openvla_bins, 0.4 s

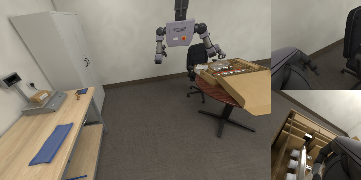R 1277 -455 1677, 19 83 52, 94 -1 -34, 0, tips 13 36 109, 21 47 108, 5 45 63, -12 43 56, -28 40 51. L 513 -565 1884, 59 75 31, -23 52 -82, 25, tips 15 -19 124, 23 -74 126, 5 -44 74, -11 -40 66, -27 -38 59. Base. Camera 900, -13 -82 -55

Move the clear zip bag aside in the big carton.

134 143 137 131 126 126 1 128 128 128 128 128 128 128 128 128 128 128 128 128 128 128 128 128 128 128 128 128 66 128 128 128 128 128 128 128 128 128 128 128 128 128 128 128 128 128 128
